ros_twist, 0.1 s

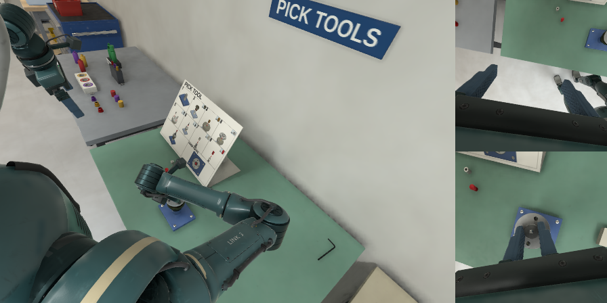R 409 -57 111, 45 -1 -89, -4 -100 -1, 23. L 404 254 379, 30 2 -95, -54 -82 -19, 110. Base. Camera 29 -320 747, 71 20 -68, 37 -92 11

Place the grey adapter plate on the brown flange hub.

right_twist: {linear: {x: 0.001, y: 0.001, z: -0.026}, angular: {x: 0.00, y: 0.00, z: 0.00}}
right_gripper: {position: 0.002}
left_twist: {linear: {x: 0.000, y: 0.000, z: 0.000}, angular: {x: 0.00, y: 0.00, z: 0.00}}
left_gripper: {position: 0.110}
cmd_vel: {linear: {x: 0.000, y: 0.000}, angular: {z: 0.00}}
